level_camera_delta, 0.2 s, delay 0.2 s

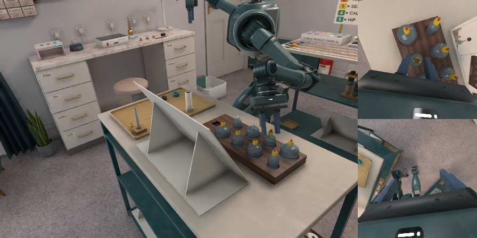R 61 220 1644, 0 100 0, 16 0 99, 110. L 273 468 682, 3 88 -48, -100 0 -6, 35. Base. Camera 558, -4 50 87, 100 9 0

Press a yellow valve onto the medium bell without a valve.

R500500500 L491460510500500500500 B500500500
